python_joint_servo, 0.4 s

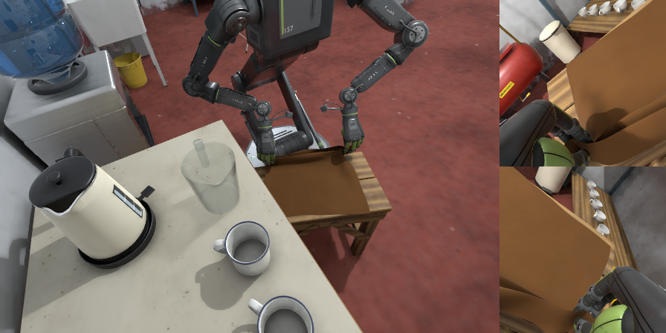R joints -27 33 -40 116 -34 -68 87, 213 -205 525, 0 1 -100, 90 -44 0, 0, tips 14 45 121, 20 59 126, 4 55 125, -12 49 122, -28 51 109. L joints 50 36 -118 105 -9 -57 101, 326 102 525, 1 0 -100, -95 33 -1, 0, tips 13 -48 121, 24 -57 127, 4 -57 127, -13 -48 122, -27 -49 110. Torso joints 312. Camera 898 -523 1375, -62 20 -76, 43 90 -12
right.servo_j([-0.478, 0.569, -0.691, 2.016, -0.594, -1.179, 1.526])
right.gripper.move(0.000)
right.move_thumb(0.014, 0.045, 0.121)
right.move_index(0.020, 0.059, 0.126)
right.move_middle(0.004, 0.055, 0.125)
right.move_ring(-0.012, 0.049, 0.122)
right.move_little(-0.028, 0.051, 0.109)
left.servo_j([0.865, 0.620, -2.055, 1.826, -0.155, -0.995, 1.756])
left.gripper.move(0.000)
left.move_thumb(0.013, -0.048, 0.121)
left.move_index(0.024, -0.057, 0.127)
left.move_middle(0.004, -0.057, 0.127)
left.move_ring(-0.013, -0.048, 0.122)
left.move_little(-0.027, -0.049, 0.110)
torso.move(0.312)

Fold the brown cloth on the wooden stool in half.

right.servo_j([-0.475, 0.569, -0.690, 2.018, -0.588, -1.181, 1.522])
right.move_thumb(0.020, 0.072, 0.106)
right.move_index(0.020, 0.034, 0.115)
right.move_middle(0.004, 0.045, 0.120)
left.servo_j([0.866, 0.618, -2.053, 1.824, -0.151, -0.995, 1.755])
left.move_thumb(0.020, -0.075, 0.105)
left.move_index(0.019, -0.032, 0.115)
left.move_middle(0.005, -0.043, 0.120)
